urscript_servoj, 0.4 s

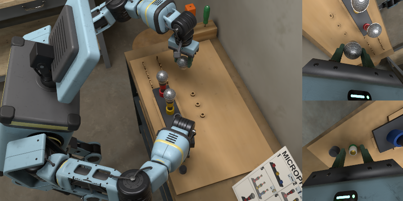R joints 128 31 -113 93 99 -74 64, 539 -170 43, -1 -1 -100, 10 99 -2, 45. L joints 135 22 -93 69 -76 100 -81, 593 146 236, 0 0 -100, -79 62 0, 50. Torso joints 406. Base. Camera 430 -739 1291, 1 56 -83, 99 -11 -6
servoj([2.2373, 0.5451, -1.9679, 1.6147, 1.7329, -1.2911, 1.1155]) # right
rq_move(151) # right
servoj([2.3510, 0.3842, -1.6202, 1.2020, -1.3264, 1.7404, -1.4077]) # left
rq_move(139) # left
set_torso([0.406])
set_base([0.000, 0.000, 0.0000])

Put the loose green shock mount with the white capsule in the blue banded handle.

servoj([2.2267, 0.5460, -1.9657, 1.6157, 1.7198, -1.2836, 1.1200]) # right
servoj([2.3559, 0.3838, -1.6183, 1.2009, -1.3256, 1.7431, -1.4080]) # left
rq_move(162) # left
set_torso([0.404])
